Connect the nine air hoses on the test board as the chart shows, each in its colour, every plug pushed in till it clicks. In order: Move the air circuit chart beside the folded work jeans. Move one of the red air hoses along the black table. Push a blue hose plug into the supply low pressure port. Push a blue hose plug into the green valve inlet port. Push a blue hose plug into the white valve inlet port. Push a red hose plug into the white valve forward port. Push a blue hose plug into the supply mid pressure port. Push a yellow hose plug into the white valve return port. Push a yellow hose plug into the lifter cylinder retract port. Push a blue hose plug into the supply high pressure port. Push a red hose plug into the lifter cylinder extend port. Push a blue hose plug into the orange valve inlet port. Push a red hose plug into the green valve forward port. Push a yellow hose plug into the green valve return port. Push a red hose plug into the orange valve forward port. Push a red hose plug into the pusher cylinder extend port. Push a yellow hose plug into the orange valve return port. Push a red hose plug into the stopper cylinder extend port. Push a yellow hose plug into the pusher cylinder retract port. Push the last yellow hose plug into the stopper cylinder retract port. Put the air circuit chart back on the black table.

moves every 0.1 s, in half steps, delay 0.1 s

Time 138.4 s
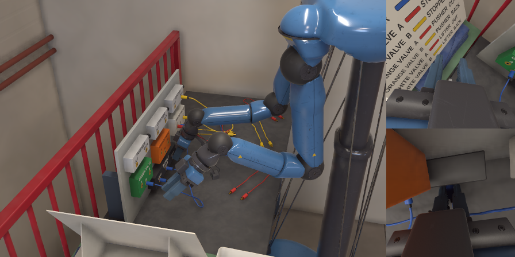C531 R474773643459591511525500597012e576709640 L472719518428567485480500598028e586711540

R494496502
R500496500
R503496498
R503496498
hold
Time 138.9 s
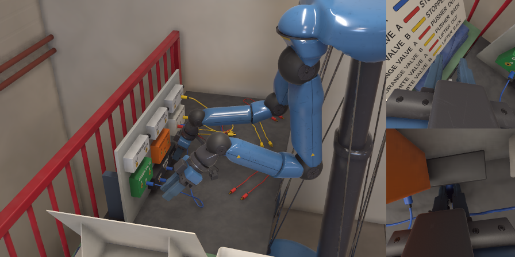C531 R474774643458590511525500597012e578709640 L471719518428567485480500598028e586711541

hold
R503496498500500500516
hold
hold
hold
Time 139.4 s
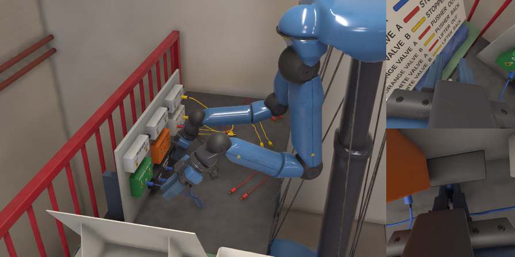C531 R474774643458590511525500597012e578709640 L471719518428567485480500598028e586711541

hold
hold
R504494499
R509484498
R519470495
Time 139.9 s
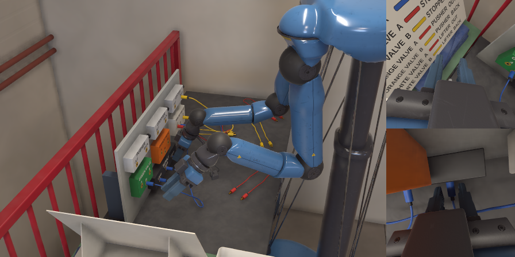C531 R474772642458590511525500597028e579710640 L472719518428567485480500598028e586711540

R534454492
R531430494503500500500
R512400499504502502500
R497382502504504502500
R494378505506504501500
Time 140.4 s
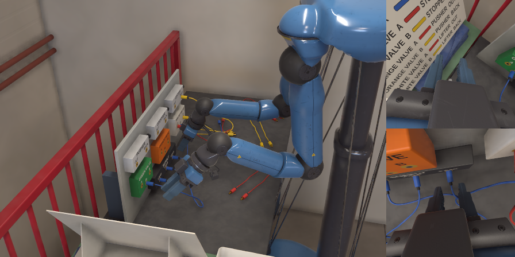C531 R480756641457589513526498597028e585711640 L472719518428567485480500598028e586711540

R497378512504506499500
R504378525503510500500
R512390549503518500500
R522410579503528498500
R533436603502536496500
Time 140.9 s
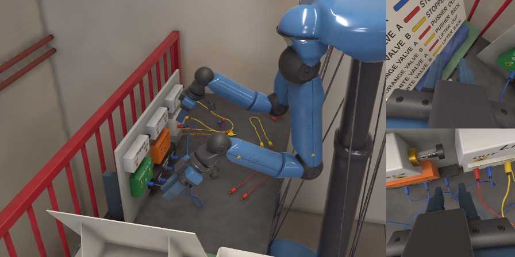C531 R481724647457588519534496594028e577709640 L471719518428567485480500598028e586711540

R541462617502540496500
R547484620501542494500
R552496621501544494500
R557504617502544496500
R561512617502544496500
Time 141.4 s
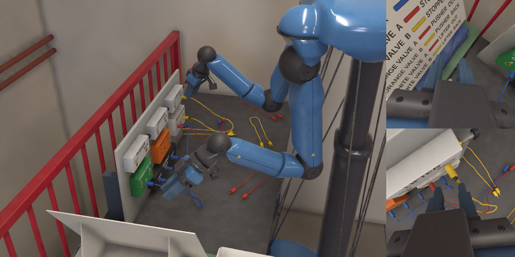C531 R492714677471590533565493576028e573708646 L472719518428567485480500598028e586711541

R567518615504544495500
R573522608504542495500
R577522604502542496500
R582524601502544496500
R584530594505544496500
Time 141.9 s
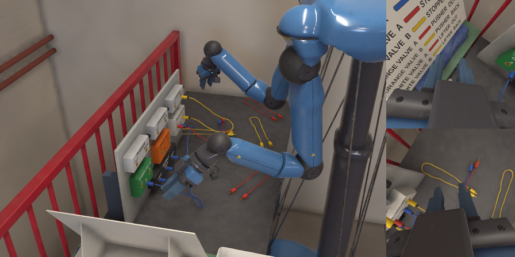C531 R511719707489590542589490544028e578709652 L472719518428567485480500598028e586711540

R586538590505544496500
R582550584506542498500
R571566577508540501500
R546586563511534504500
R511604544512522509500
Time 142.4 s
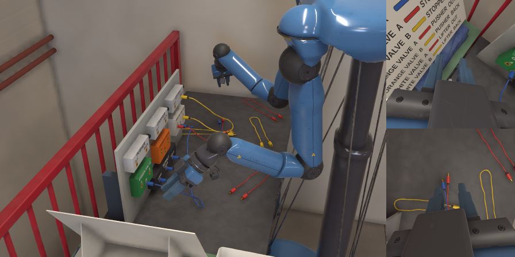C531 R532732731508588546599488506028e583710656 L472719518428567485480500598028e586711540

R488612524511512511500
R480612510510506513500
R481602502506504511500
R489584496504502509500
R496562495502500506500
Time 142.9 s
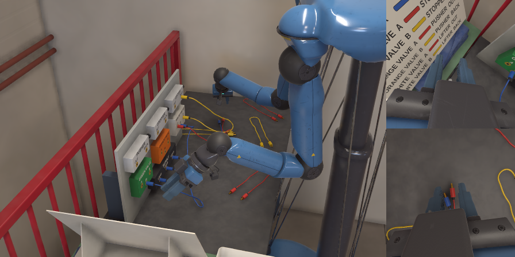C531 R530760737507585552600497493028e586710654 L472719518428567485480500598028e586711541

R501544494
R500526497500500503500
R502512499
hold
R500500500
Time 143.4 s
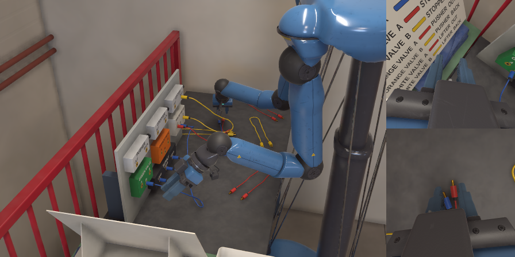C531 R530771736504585553600500492028e587711653 L472719518428567485480500598028e586711540

hold
R502506499500502500493
R503518498500504500500
R504530495500504500500
R504540495
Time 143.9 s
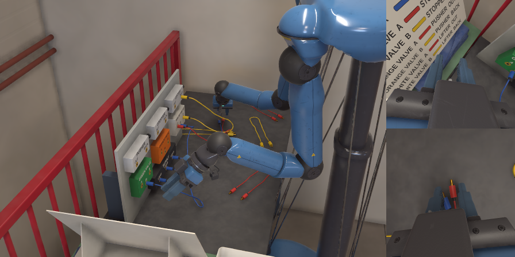C531 R531774736505585552600500490028e587711653 L472719518428567485480500598028e586711540

R503540498
R503532500
R501522502
R503524498
R503528498499500498479
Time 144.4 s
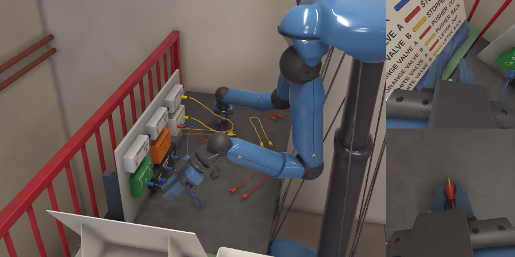C531 R531780736505584554599501490021e586710654 L472719518428567485480500598028e586711541

hold
R502526499495500496500
L495500506500500500500
hold
hold
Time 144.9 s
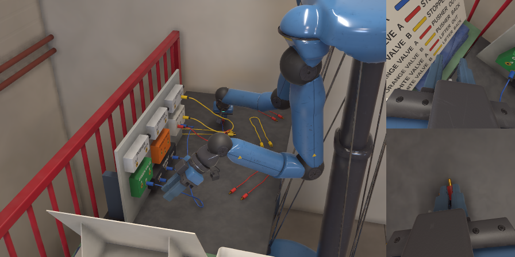C531 R530780737504584555599502490004e586710654 L472719518427567485480500598028e586711541

hold
hold
R506522495
R505508494
R502484493
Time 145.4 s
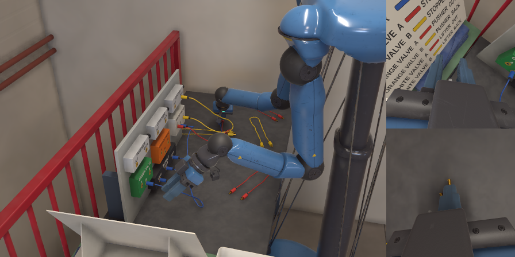C531 R531780736505584554599501490000e586710654 L472719518427567485480500598028e586711541

R498454494
R490426477499492496500
R483418442500478490500
R474424419500466487500
R462434414500458490500
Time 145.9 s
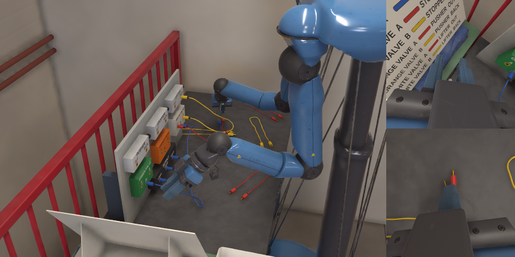C531 R528765727503584553600496501000e589711650 L472719518427567485479500598028e586711541

R459440413500452490500
R464438410501450492500
R470434407502448493500
R474432404502446493500
R477432401502446493500
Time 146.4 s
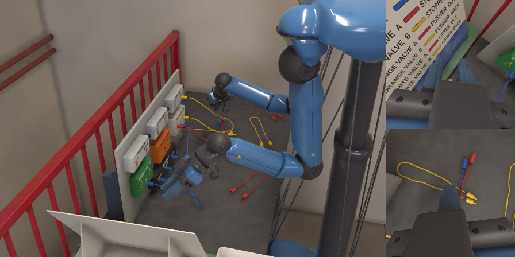C531 R519747703485584552588487545000e599712642 L471719518428567485479500598028e586711541

R479430400501446494500
R477430401500446497500
R473432402499446498500
R464434407496450501500
R449438410491454504500
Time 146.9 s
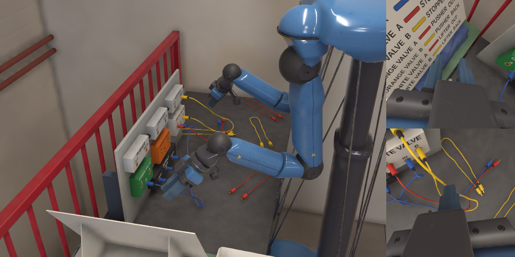C531 R513728676464584540556484582000e605712640 L472719518427567485479500598028e586711541

R435444419488460507500
R425452431483470508500
R424468450485478507500
R430490471488484504500
R440510488492490503500
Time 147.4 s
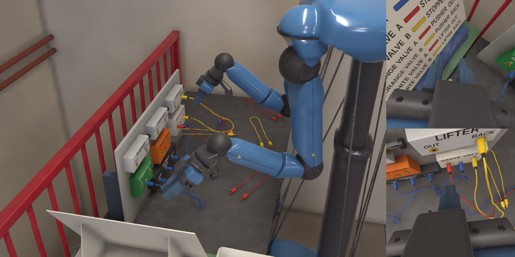C531 R495716658451585518530497595000e591712642 L471719518428567485480500598028e586711541

R458520502
R472520506
R479514506
R487506503
R494502502
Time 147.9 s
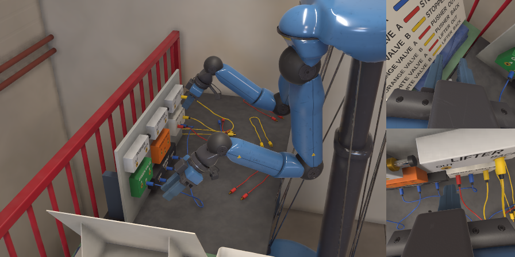C531 R485720658449585515527500596000e583711643 L472719518427567485480500598028e586711541

hold
hold
hold
R514498505501504502500
R527498512501512502500
R547492525504520505500
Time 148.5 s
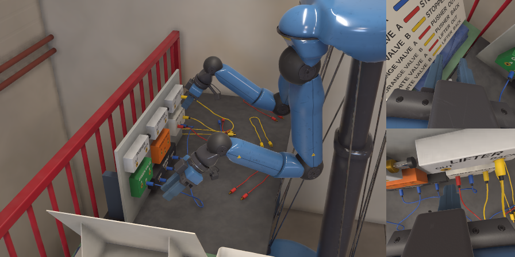C531 R485720658449585515528499596000e584711643 L471719518428567485480500598028e586711541

R565486539505528506500
R579488558504540509500
R583496572503548510500
R565516589500552510500
R542538601498552507500
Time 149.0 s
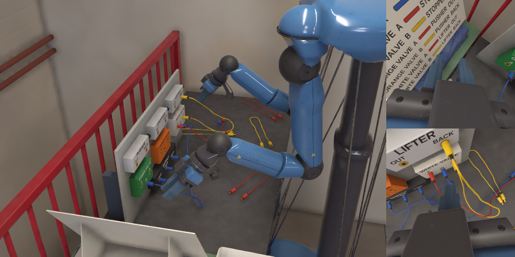C531 R503718671451580533556500583000e599712641 L472719518427567485480500598028e586711541

R530556608495550506500
R527568608492546506500
R526574603491544504500
R530574598489542506500
R536576596489540506500
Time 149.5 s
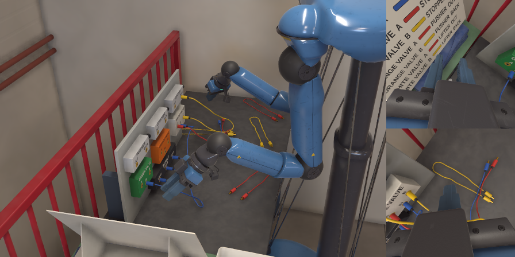C531 R512733700465581548587509549000e602712641 L471719518428567485480500598028e586711541

R543578593491540504500
R548582589492540503500
R552584584493540500500
R550578575494538492500
R543566566496534485500
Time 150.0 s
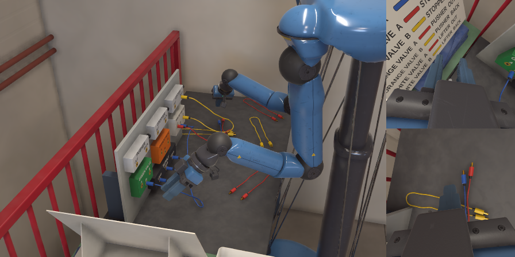C531 R524755725481584551598515512000e597712644 L472719518427567485480500598028e586711541

R525556549501526482500
R507550532503516480500
R499538516503508488500
R498526504502502496500
R500514500
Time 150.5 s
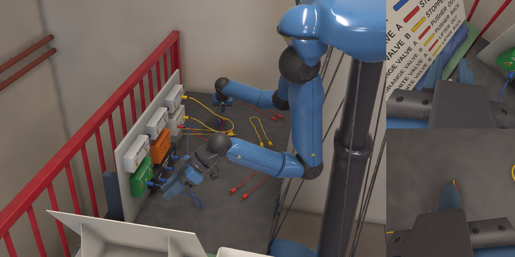C531 R530770737504585553600501492000e587711653 L471719518428567485480500598028e586711541

hold
R500500500
hold
hold
hold
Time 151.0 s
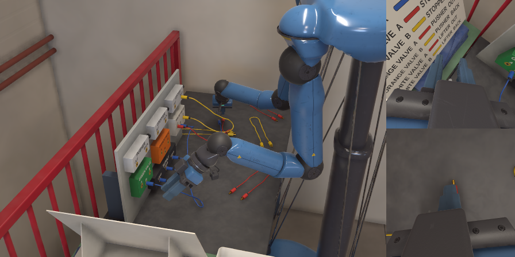C531 R530772737504585553600501492000e587710653 L472719518427567485480500598028e586711541

R500500500500500500522
hold
hold
hold
hold
hold
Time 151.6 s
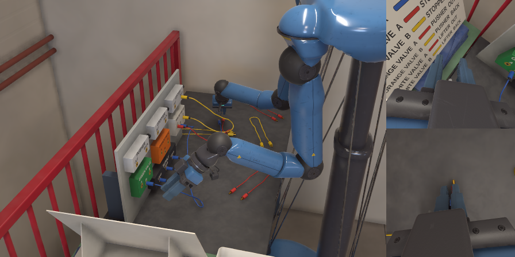C531 R530772737504585553600501492015e587710653 L472719518427567485480500598028e586711541

hold
hold
R502502506
R507506515500504500500
R510510523
R510512523499504498500
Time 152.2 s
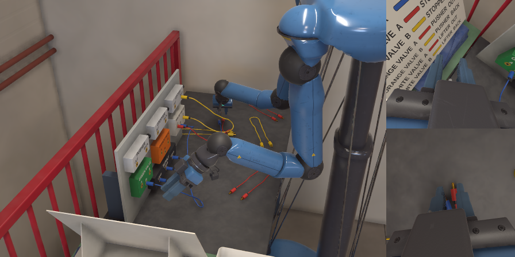C531 R531773739505585553600501490022e586710654 L472719518427567485480500598028e586711541

R509518518499504498500
R504526509
R501530502
R500528500
R500522500
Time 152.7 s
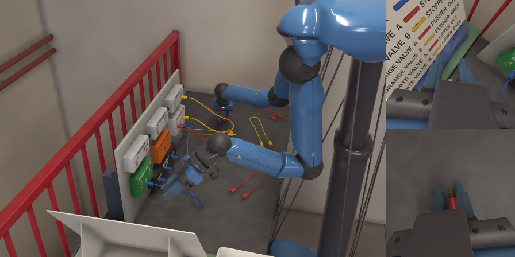C531 R532780742506585552599500488022e584709658 L472719518427567485480500598028e586711541

R500516500
R499510496
R500504487
R501500482
R499498478
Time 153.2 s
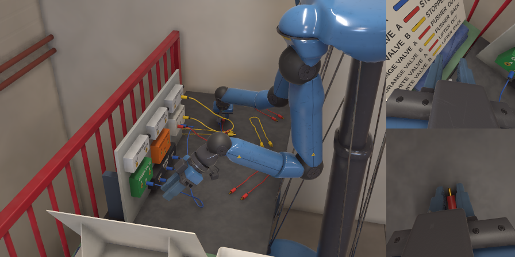C531 R532783740506585552599500488022e583709658 L471719518428567485480500598028e586711541

R497500480
R498502484
R499502488
R497502490
R500502493500500500500
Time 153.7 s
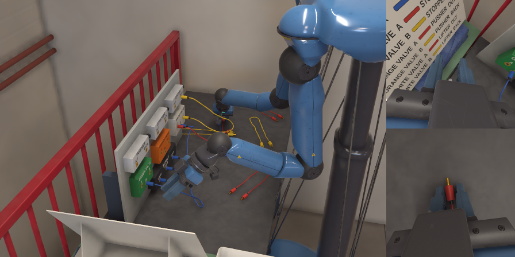C531 R531783736506585552599500488022e585710655 L472719518427567485480500598028e586711541

R500502497
hold
hold
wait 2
R501502502500500500478
hold
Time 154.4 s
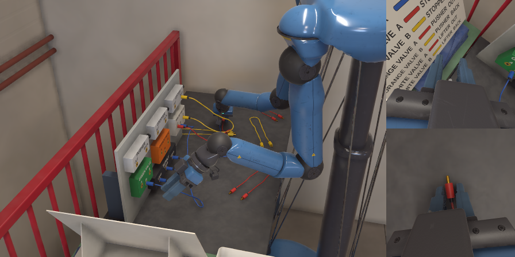C531 R531783735506585553599500488022e585710654 L472719518427567485480500598028e586711541

hold
hold
hold
hold
R500498500
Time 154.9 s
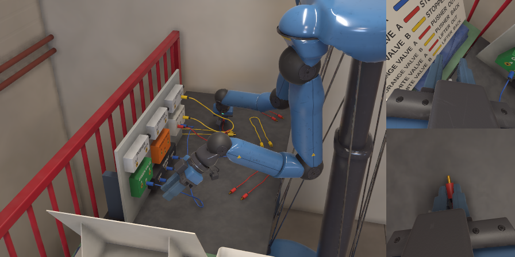C531 R531783735506585552599500488012e585710654 L472719518428567485480500598028e586711541

R500490500
R502482499
R502468499
R502456499
R500460500
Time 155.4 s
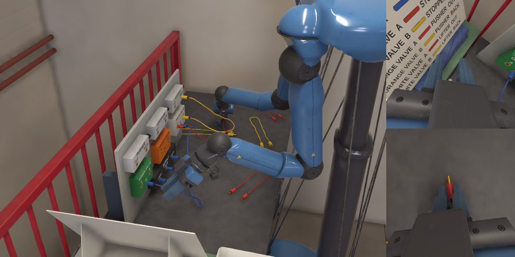C531 R531778735506585553599500488012e586710653 L471719518427567485480500598028e586711541

R500470503
R500484503
hold
R500500500
hold
R500498497
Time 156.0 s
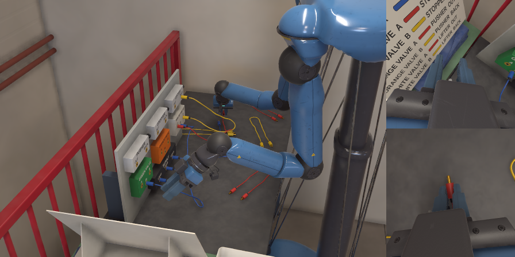C531 R531773736506585553599500488012e587711653 L472719518428567485480500598028e586711541

R501490492499498498500
R504478482498494497500
R507462467496490495500
R509448453496484495500
R507434434495476494500
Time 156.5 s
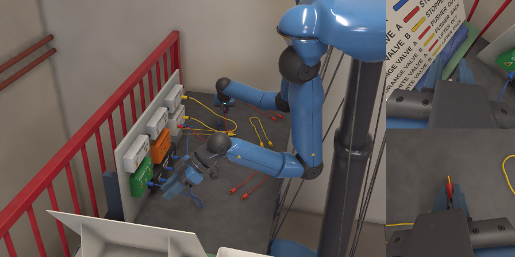C531 R532766730505586551600497494012e590711650 L471719518428567485480500598028e586711541

R500422422493468490500
R480418412491460492500
R461422409491454492500
R451430409492450493500
R446434410491448494500
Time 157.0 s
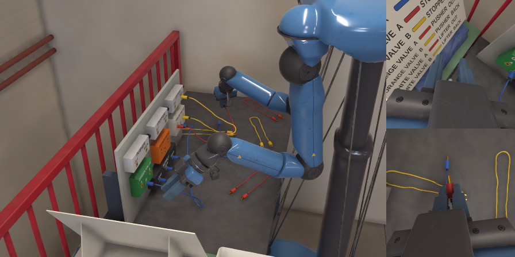C531 R528745707494589546595491530012e599712642 L472719518427567485479500598028e586711541

R448438406492446496500
R449438400495446496500
R452440398495444496500
R453438395494442499500
R448438396496444505500
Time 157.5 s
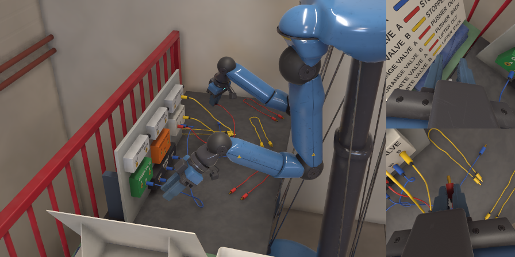C531 R515728681477591533567490573012e597712642 L472719518427567485479500598028e586711541

R439440398497446510500
R426448413497454515500
R414460437497464520500
R417480460497474520500
R427498477497484515500
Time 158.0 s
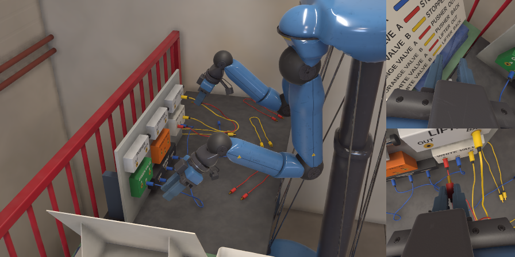C531 R496715658455587518532497595012e588712642 L472719518427567485479500598028e586711541

R445514494499492508500
R459524506
R473520511
R486510508
R492502503
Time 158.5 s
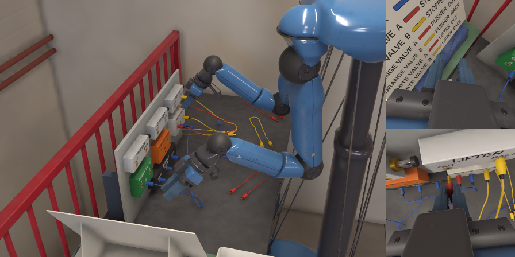C531 R485719657449585515527500596012e583711643 L471719518428567485480500598028e586711541

hold
R500500500
hold
hold
R498502501498498501500
R496504501498494501500
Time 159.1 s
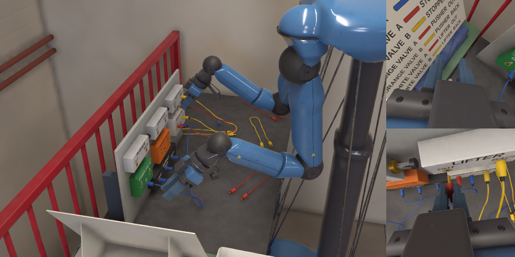C531 R484720658449585514527500596012e582710643 L472719518427567485480500598028e586711541

R494502502
R492500503
R492500503
R492500503
R491500504
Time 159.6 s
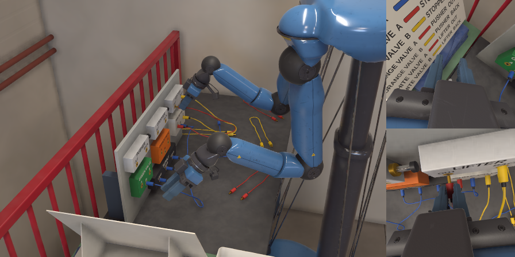C531 R482720658448585513525501597012e581710643 L472719518427567485480500598028e586711541

R488502504
R483502508
R477502510
R477502510
R479504509
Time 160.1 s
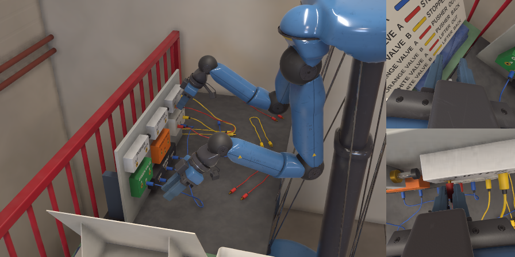C531 R479720659449585512524501597012e578710644 L472719518427567485480500598028e586711541

R482504509
hold
R489502506
R495502504
R501502502
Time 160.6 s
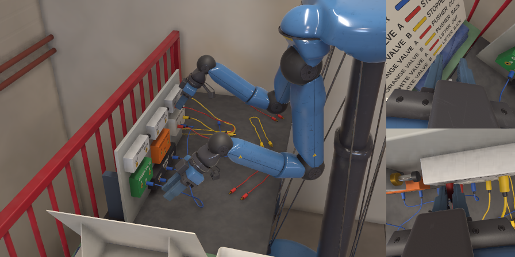C531 R479720659449585512525501597012e577709644 L472719518427567485480500598028e586711540

R506502501
R506502501
R506502501
hold
hold
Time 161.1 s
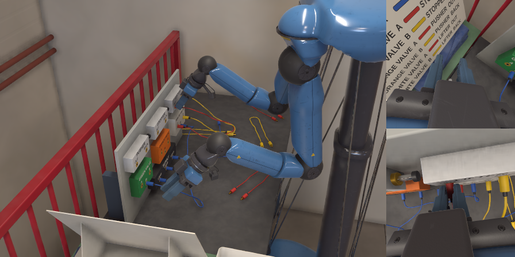C531 R479720659448584513524501597012e579710644 L471719518428567485479500598028e586711541

R506502501500500497516
hold
hold
hold
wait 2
R502492499
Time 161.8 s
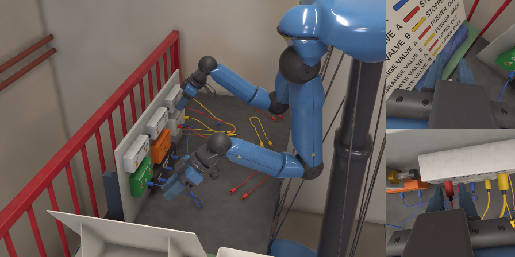C531 R480720660449585513525500597028e579710644 L472719518427567485480500598028e586711541

R509482498
R524470495
R544460492500502500500
R553456510499514498500
R547460552495534496500
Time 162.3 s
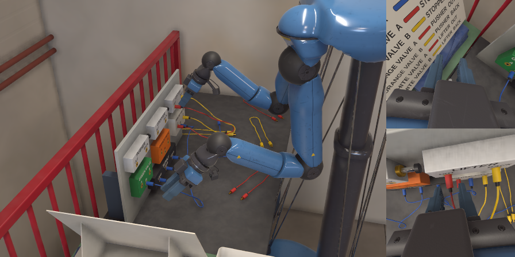C531 R485714658449585513525500597028e580710643 L471719518428567485480500598028e586711541

R538480586492548493500
R533510603492550493500
R534534607492548493500
R543544608494546495500
R549546604496544495500
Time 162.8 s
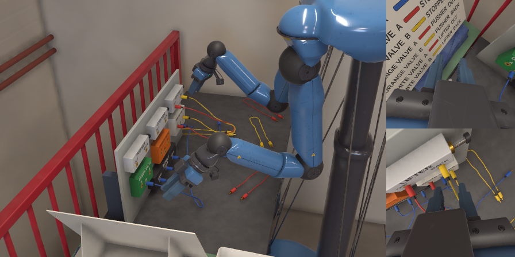C531 R495713680461588525560504580028e579710647 L471719518428567485480500598028e586711541

R554548600496544495500
R559552593495542496500
R566560590495542496500
R569570583496542495500
R565580579499542496500
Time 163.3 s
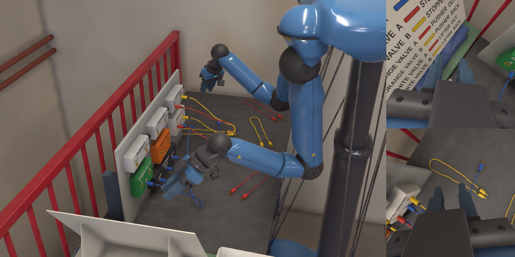C531 R510727707476591533587505549028e585710651 L472719518427567485480500598028e586711541

R555590571500542497500
R541600564502538496500
R527604552505532496500
R514606537506526498500
R504596522504518499500
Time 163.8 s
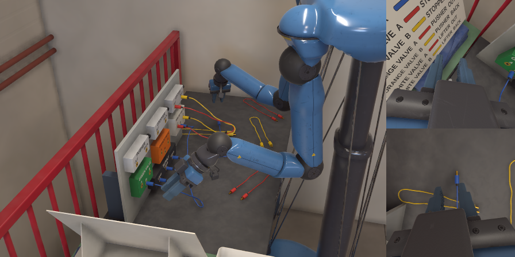C531 R523752726493592539599501515028e588711652 L472719518427567485480500598028e586711541

R503576510503510498500
R502554503
R500538497501502502500
R499522496
R500510497
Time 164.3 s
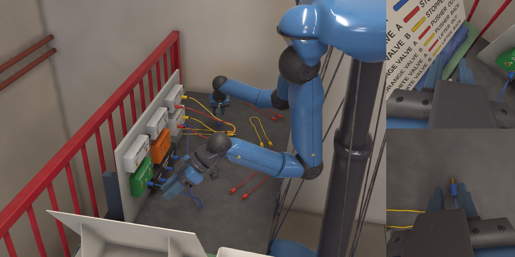C531 R524771729498591542600500505028e586710653 L471719518428567485480500598028e586711541

hold
hold
hold
R502512499502500499500
R504526495
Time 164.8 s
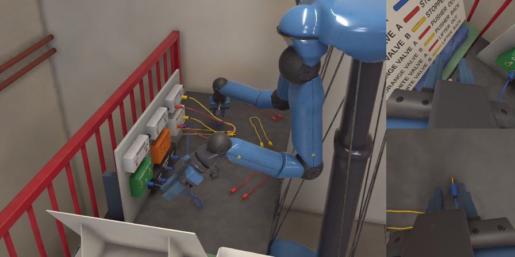C531 R524773729498591542600501505028e586710653 L472719518428567485480500598028e586711541

R505536494
R505538496
R502532499
R500526500
R500518500
